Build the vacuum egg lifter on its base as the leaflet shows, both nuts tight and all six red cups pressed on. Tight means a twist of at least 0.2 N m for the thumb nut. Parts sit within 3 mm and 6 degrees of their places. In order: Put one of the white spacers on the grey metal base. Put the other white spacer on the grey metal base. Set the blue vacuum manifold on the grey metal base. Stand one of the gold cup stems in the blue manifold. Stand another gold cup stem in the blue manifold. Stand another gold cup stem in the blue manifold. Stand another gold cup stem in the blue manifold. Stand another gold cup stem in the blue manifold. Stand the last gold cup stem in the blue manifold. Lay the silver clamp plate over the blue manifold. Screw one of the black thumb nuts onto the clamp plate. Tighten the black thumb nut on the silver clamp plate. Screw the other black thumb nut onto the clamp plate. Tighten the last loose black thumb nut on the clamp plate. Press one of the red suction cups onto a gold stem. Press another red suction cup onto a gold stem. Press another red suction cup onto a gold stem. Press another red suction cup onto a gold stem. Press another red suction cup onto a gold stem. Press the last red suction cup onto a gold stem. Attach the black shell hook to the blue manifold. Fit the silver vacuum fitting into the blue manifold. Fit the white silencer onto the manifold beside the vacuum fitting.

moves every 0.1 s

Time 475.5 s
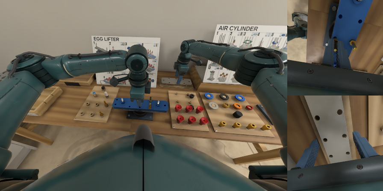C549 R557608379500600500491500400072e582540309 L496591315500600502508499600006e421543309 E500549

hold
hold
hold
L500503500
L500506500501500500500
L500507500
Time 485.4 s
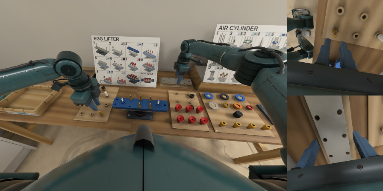C549 R557607379500600500491500400072e582540309 L445596312500600500508500600020e379544278 E500549

L498522500
L500512500
L501504500
hold
hold
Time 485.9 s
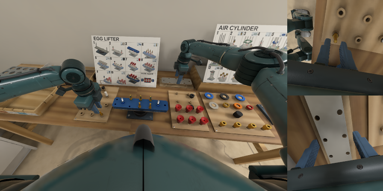C549 R557607379500600500491500400072e582540309 L445600312500600500508500600020e379547277 E500549

L500508501e501498501
L501516501e501501501
L501520501e501508500
L500518500e502508500
L500510500
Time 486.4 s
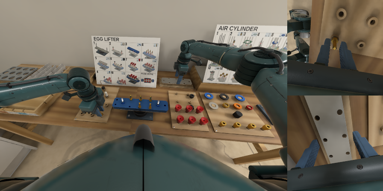C549 R557608379500600500491500400072e582540309 L446609313499600500508500600020e380549278 E500549

L500504500
hold
L500500499500500500479
hold
hold
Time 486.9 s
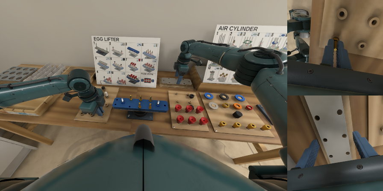C549 R557608379500600500491500400072e582540309 L446609313500600500508500600007e380549278 E500549

hold
hold
hold
L500493501
L500485501
L500476500
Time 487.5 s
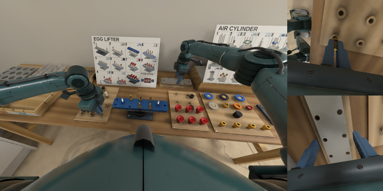C549 R557608379500600500491500400072e582540309 L446605313500600500508500600006e380548278 E500549

L501470500
L507464500
L516465501
L531477503
L543492505500500500500
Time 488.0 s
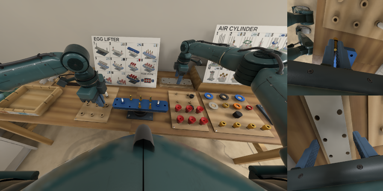C549 R557608379500600500491500400072e582540309 L455590314500600500508500600006e384543285 E500549

L548499505501500500500e536499536
L549500505e540498534
L547500504e539500529
L542501504e535502523
L531502503e525502515
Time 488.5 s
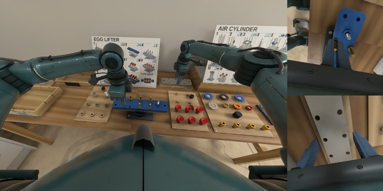C549 R557608379500600500491500400072e582540309 L479591316500600501508499600006e405544302 E500549

L520504502e516501509
L509503501
hold
L500500500
hold
hold
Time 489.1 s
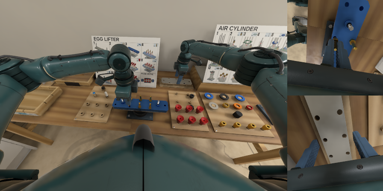C549 R557608379500600500491500400072e582540309 L483591317500600501508499600006e409544304 E500549

L500503500500500499500
L501506499
L501507499
L501507500
L500507500
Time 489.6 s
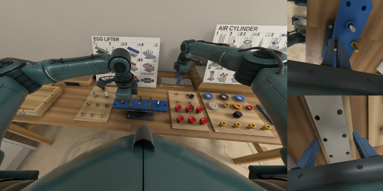C549 R557608379500600500491500400072e582540309 L483594316501600501508499600006e409545304 E500549

L500508500
L500505500
hold
hold
L500501500500500500514
hold
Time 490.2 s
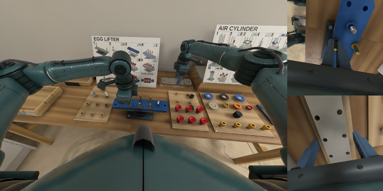C549 R557608379500600500491500400072e582540309 L483596316501600502508498600007e409546304 E500549

hold
hold
L500500500
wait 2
R499505501500499500500 L500492500
R498510502 L500484500
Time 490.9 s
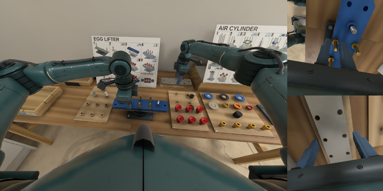C549 R557608379500600500491500400072e582540309 L483596316501600501508499600020e409546304 E500549

R498512501 L500474500
R499511500500500500479 L500470500
R500507500 L500473500
L500481500
L500490500
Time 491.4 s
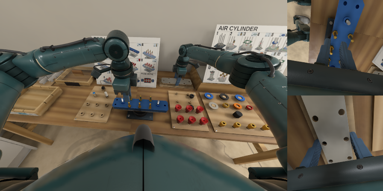C549 R557613379500600499492499400060e580543309 L483582316501600502508498600020e410539304 E500549

hold
L500500500
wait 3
R500490500 L492501507500500500508
R500478500 L482502516
R500462500 L471504526
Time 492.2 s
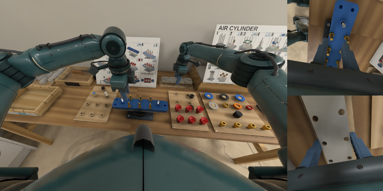C549 R557609379500600500491500400060e581541309 L480581320501600501508498600028e407539303 E500549

R499452499e504475499 L465505533
R499446499e502470498 L460505537500499500500
R495449495e502472497 L459504537
R483464483 L459504537
R469481470 L459505538500500501500
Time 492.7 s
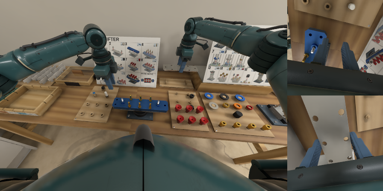C549 R553584376500600500492500400060e584527307 L459584339501600501507499600028e397541297 E500549

R462493464 L460505538e494496496
R460497462e508491495 L459506538
R459500461e503491497 L460505537500499500500
R458500461e499492499 L464507534
R458501461e494494501 L476514524
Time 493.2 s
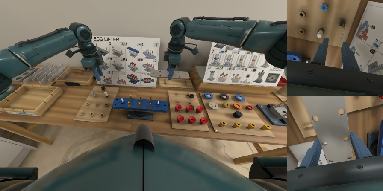C549 R533582355501600500492500400060e588522305 L437587358500600500506500600028e396540296 E500549

R459499462500500500500e491494502 L488517512501500501500
R459500461e487495504 L496512504
R460499462e483494505
R460500461e480493505
R459500461e476492505
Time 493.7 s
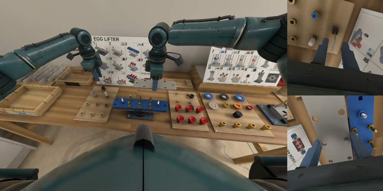C549 R511582335501600500491500400060e580519307 L434592361499600500506500600028e396542296 E500549

R460500462 L500500500
R464502466
R475509477
R487515488
R496511496
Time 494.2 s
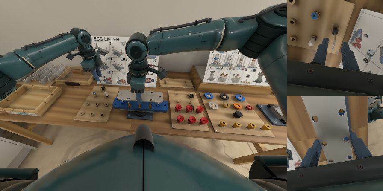C549 R496586320501600500491500400060e569518309 L434592361499600501506500600028e397541296 E500549

R499504499
hold
hold
R501503501
R501506502
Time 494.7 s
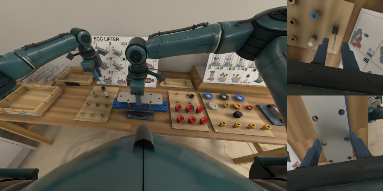C549 R496588320501600500491500400060e569519309 L434592361499600501506500600028e397541296 E500549

R500506501
R500505500
R500505500
R500505500
R500506500
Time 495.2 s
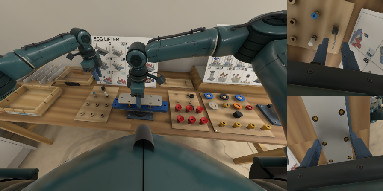C549 R496591320501600500491500400060e569521310 L434592361499600501506500600028e397541296 E500549

R500507500
hold
R500501500
R500500500500500501500
hold
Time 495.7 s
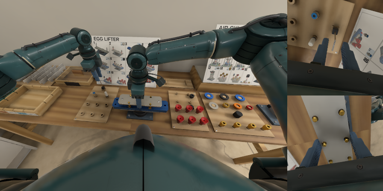C549 R496593320500600500491500400060e569522310 L434592361499600501506500600028e397541296 E500549

hold
R500503500
R500508500
R500510500
R500509500
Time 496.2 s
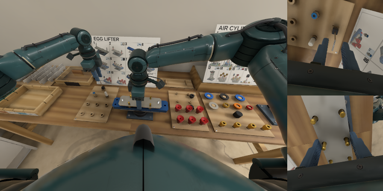C549 R496597320500600500492500400060e569524310 L434592361499600501506500600028e397541296 E500549

R500505500
hold
hold
R500503500499500500512
Re498498500
hold
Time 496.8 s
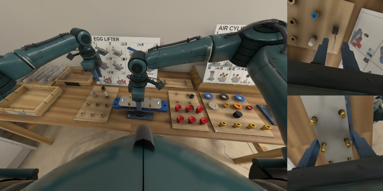C549 R496598320500600499492499400072e568525311 L434592361499600500506500600028e397542296 E500549

hold
hold
hold
R500488500
R502477500500499500466
R509473503501494500500
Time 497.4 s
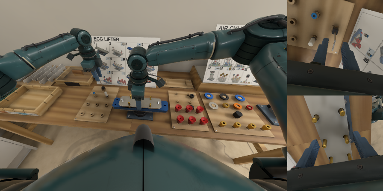C549 R496593320500600499492499400069e569522310 L434592361499600501506500600028e397542296 E500549

R519476505500489500500
R526485508500484500500
R529495509500481500500
R531500509500481500500
R531501509500481499500e525502492
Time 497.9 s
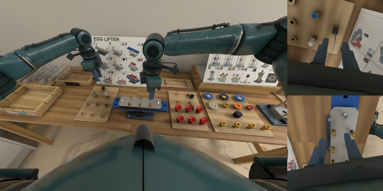C549 R509586324500600500521500402038e582521307 L434592361499600501506500600028e397542296 E500549

R531501509500481499500e524501491
R531500510500480500500e525504490
R531500509500480500500e524504489
R531500509500480500500
R531500509500481500500
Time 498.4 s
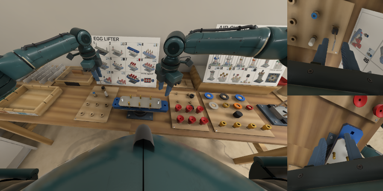C549 R526586329500600500555500416038e595523301 L434592361499600501506500600028e396541296 E500549

R532500510500481500500
R531500510500481499500
R531500510500480499500
R531500509500480500500e516502488
R531500509500481500500e515501488
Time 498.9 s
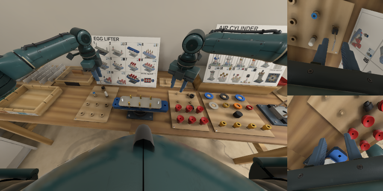C549 R543586335500600499581500441038e606525294 L434592361499600501506499600028e397541296 E500549

R530500509500481500500
R530500509500481500500
R531500510500480500500
R531500510500480500500
R531500509500481500500
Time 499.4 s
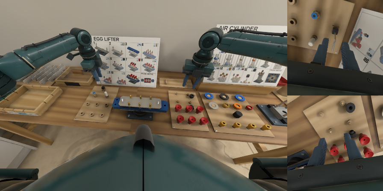C549 R559586340500600499597500474038e614528288 L434592361499600501506500600028e396542296 E500549

R531502509500481500500
R530507509500481499500e509503490
R527516508500483499500e506505494
R517531505500490500500e504510497
R506544502500496500500
